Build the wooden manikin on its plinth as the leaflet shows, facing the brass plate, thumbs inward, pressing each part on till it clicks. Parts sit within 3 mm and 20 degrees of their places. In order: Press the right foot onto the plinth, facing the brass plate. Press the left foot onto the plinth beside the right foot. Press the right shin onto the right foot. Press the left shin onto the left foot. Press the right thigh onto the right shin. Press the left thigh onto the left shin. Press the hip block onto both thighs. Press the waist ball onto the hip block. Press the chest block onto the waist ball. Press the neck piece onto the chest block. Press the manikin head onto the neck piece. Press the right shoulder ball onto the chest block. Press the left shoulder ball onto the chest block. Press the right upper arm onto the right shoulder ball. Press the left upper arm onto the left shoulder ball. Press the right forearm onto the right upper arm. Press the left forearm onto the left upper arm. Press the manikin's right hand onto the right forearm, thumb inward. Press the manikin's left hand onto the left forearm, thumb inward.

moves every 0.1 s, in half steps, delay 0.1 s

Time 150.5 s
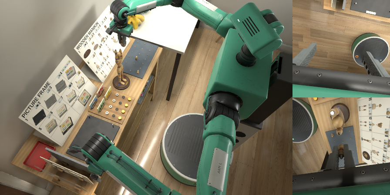C560 R476730470500600500409500541012e553693526 L470723305499600500536500593110e548676255

R492506476
R498508493
hold
hold
hold
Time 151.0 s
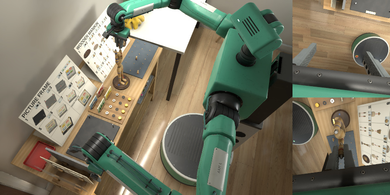C560 R473731465500600499409500541012e548692521 L470723305499600500536500593110e548676255

hold
hold
hold
R506498502
hold
hold
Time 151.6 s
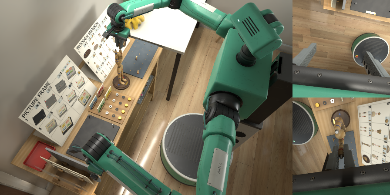C560 R474731465500600499409500541012e548692521 L470723305499600500536500593110e549676255

hold
R502502501
R502504501502502501500
R502506501
R504508501
R504510501
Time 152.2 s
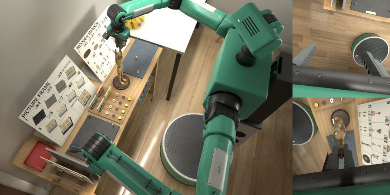C560 R474733465500600500409500542012e548693521 L470723305499600500536500593110e548676255

R504510501
R504508501
R504508501
R502508501
R502508501
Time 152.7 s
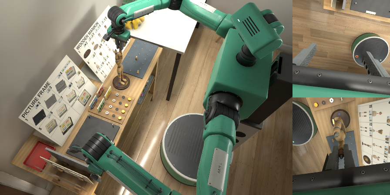C560 R474734465500600500409499542012e548694521 L470723305499600500536500593110e548676255

R502510501
R501500503
hold
hold
hold
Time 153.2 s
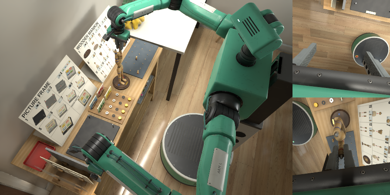C560 R473734465500600500409500542012e548694521 L470723305500600500536500593110e548676255

hold
hold
hold
R504500501500500500515
R504500501500500500509
hold
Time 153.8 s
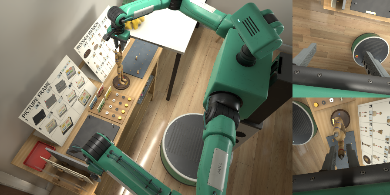C560 R474735465500600500409500542023e548694521 L470723305499600500536500593110e548676255

hold
R504484501
R502460501
R505448504
R510452514497498501500
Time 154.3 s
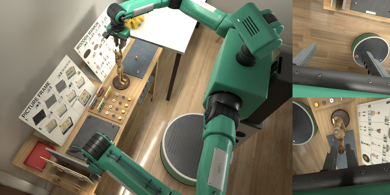C560 R474728466500600500409500542021e548690520 L470723305499600500536500593110e549676255

R518476532499498502505
R527516548
R531548559
R532566563498498499497
R531574559
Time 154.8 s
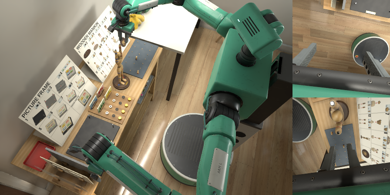C560 R480734479499600499409499540026e557695531 L470723305499600500536500593110e548676255

R530580556501498498500
R530580552
R528582551500498500500
R526582550
R527584548
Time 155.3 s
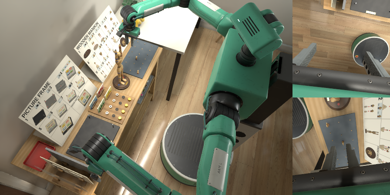C560 R487757493500600500408500539023e568706541 L470723305499600500536500593110e548676255

R526586546500498500500
R524586543
R523588541
R522588538500498500500
R519590535
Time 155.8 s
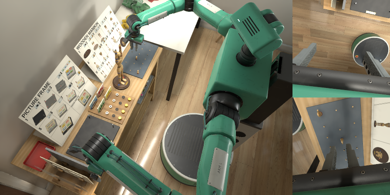C560 R492780504500600500407500538023e576715545 L470723305499600500536500593110e548677255

R515586527e513532500
R511572517e507522498
R505550508e500522494
R503530503e498518493
R503512499e497506497
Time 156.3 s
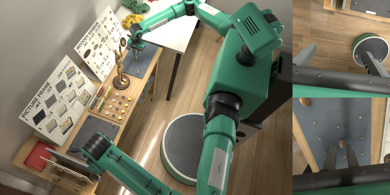C560 R495799509500600500407500537023e579723546 L470723305499600500536500593110e548676255

hold
hold
hold
hold
R502512501499500502500
R500526500
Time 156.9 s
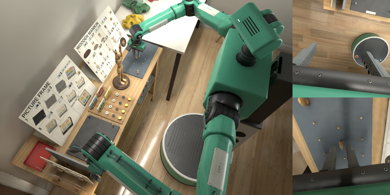C560 R495800509500600500407500537023e579724545 L470723305499600500536500593110e548677255

R502528501
R502522501
R502512501
R502504501
hold
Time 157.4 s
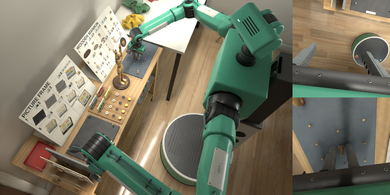C560 R495807509499600500407499537023e579727544 L470723305499600500536500593110e548677255

R502500501500502500477
hold
hold
hold
hold
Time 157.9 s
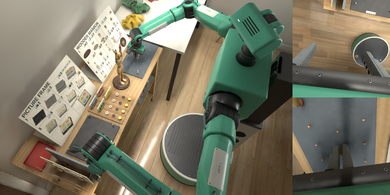C560 R495807509499600500408500538007e579727544 L470723305499600500536500593110e548677255

hold
R504474501
R503446499
R501420498
R500406496
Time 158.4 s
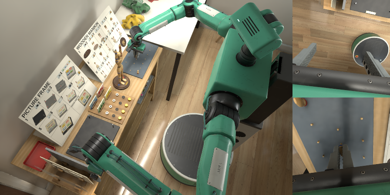C560 R495799509499600500408499538007e580723546 L470723305499600500536500593110e548677255

R497400490
R496398488
R493400485499502497500
R491400479e479452494
R490402475
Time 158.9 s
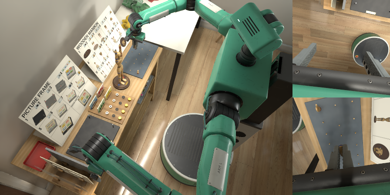C560 R493771505500600499408500539007e577711547 L470723305499600500536500593110e548677255

R488404470
R485408465
R482408461500502500500
R479412454
R477416449
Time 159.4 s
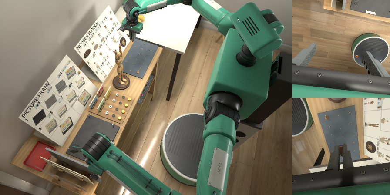C560 R488745495500600499408500540007e568700541 L470723305499600500536500593110e548677255

R474420443
R472424438500502500500
R470430433
R466438430e453448442
R465448423e452438433
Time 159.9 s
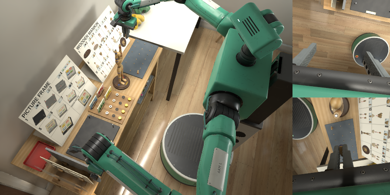C560 R480725477501600499409501541007e554687528 L470723305499600500536500593110e548676255

R464458420
R465474423501502503500
R467490428
R479510454
R491522478
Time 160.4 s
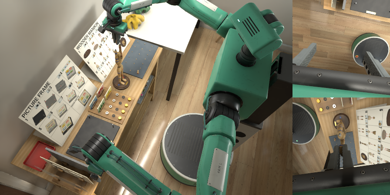C560 R470717458500600500409500541007e545680512 L470723305499600500536500593110e548676255

R500516494
hold
hold
hold
hold
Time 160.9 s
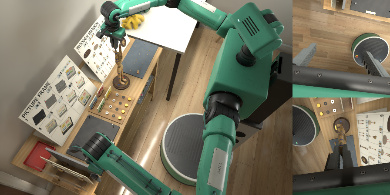C560 R469720455500600500409500541007e543682510 L470723305499600500536500593110e549676255

R503502503
R505504504498502499500
R506506502
R504506501
R502508501
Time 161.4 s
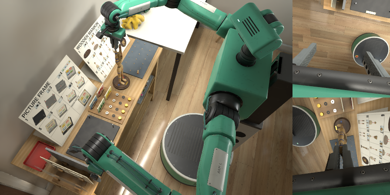C560 R469722455500600499409500542007e543683511 L470723305499600500536500593110e548676255

R502508501
R504508501
R504506501
R504506501
R504508501
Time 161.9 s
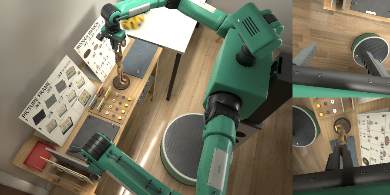C560 R469724455500600499409500542007e543684511 L470723305499600500536500593110e548676255

hold
R504508501
hold
R501498503
hold
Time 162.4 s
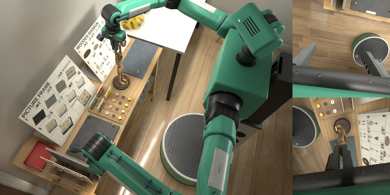C560 R469724454500600499409500542007e543684511 L470723305499600500536500593110e548676255

R504500501
hold
hold
hold
R503500503500500500515
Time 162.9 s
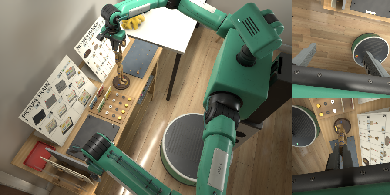C560 R469724454500600499409500542007e543684511 L470723305499600500536500593110e548676255

R503500503500500500510
hold
hold
R504490500
R503468499501500503500
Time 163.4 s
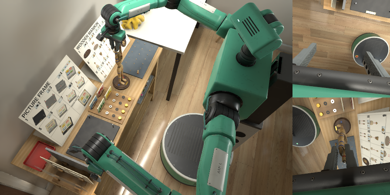C560 R469724455500600499409501542017e543684511 L470723305499600500536500593110e548676255

R505448504501500503505
R520446516
R536462529500498500500e526468529
R555500546e540478553
R567536555
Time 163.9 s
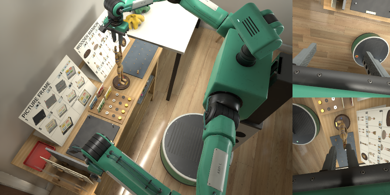C560 R474714459499600500409499541022e546678514 L470723305499600500536500593110e548676255

R564564552
R554580544498498499500
R546588536
R542592531501498498500
R536596529
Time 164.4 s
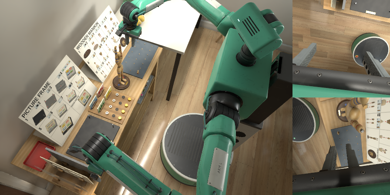C560 R490737472499600500408499540022e561688534 L470723305499600500536500593110e548676255

R531600525500498500500
R526600521
R523602517500498500500e516562515 Le497498501
R520602514
R515602512500498500500
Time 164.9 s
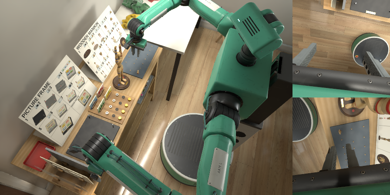C560 R496766477499600500408499539022e566704540 L470723305499600500536500593110e548676255

R514602509
R512600509
R509596505499498502500
R505584504
R504566501
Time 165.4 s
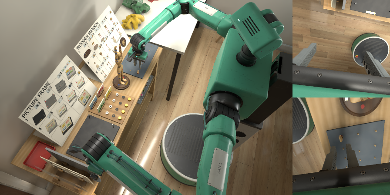C560 R498794479499600500407499537022e568718539 L470723305499600500536500593110e548676255

R504548501500500500500e495518492
R502522501
R502504501
hold
hold
R502512501
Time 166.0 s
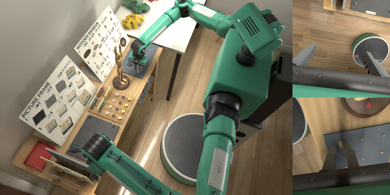C560 R498800479499600500407499537022e567720538 L470723305499600500536500593110e548676255

R503524499
R503526499
R502522501
R504514501
hold
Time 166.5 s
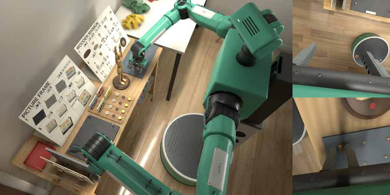C560 R498806479499600500407499537022e567723537 L470723305499600500536500593110e548676255

hold
R502498501500500500478
hold
hold
hold
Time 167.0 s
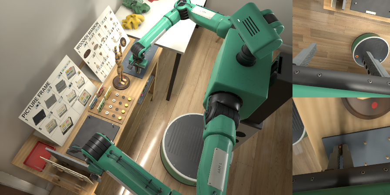C560 R498807479499600500407499537007e567723537 L470723305499600500536500593110e548676255

hold
hold
R502474501497500501500
R502444501
R502418501
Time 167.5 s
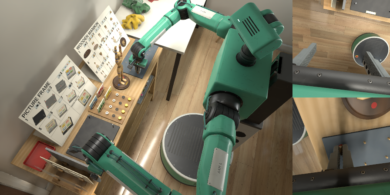C560 R498803479499600499407499537007e568721538 L470723305500600500536500593110e548676255

R503402499
R499394497e495446507
R496394499501502498500
R491392496
R489394494
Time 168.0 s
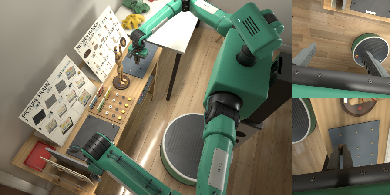C560 R497778478499600499407499538007e568710540 L470723305499600500536500593110e548676255

R486396493
R482396491500502500500
R479398488
R476398485500502500500
R470402482
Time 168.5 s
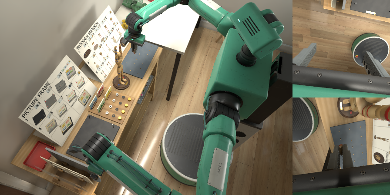C560 R492746475499600499408500539007e562694536 L470723305499600500536500593110e548676255

R465404480500502500500e467448462
R457406478e464446454
R453414476500502500500
R452434474
R456460475499502502500
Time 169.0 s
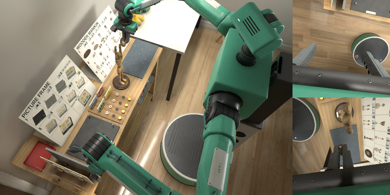C560 R480721469500600499409501541007e553681524 L470723305499600500536500593110e548676255

R470492482
R486516493
R498516499
hold
R504498501
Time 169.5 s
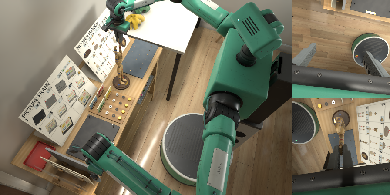C560 R474721465500600499409500541007e550681520 L470723305499600500536500593110e548676255

hold
hold
R502502501502500501500
R502506501503502499500
R504508501
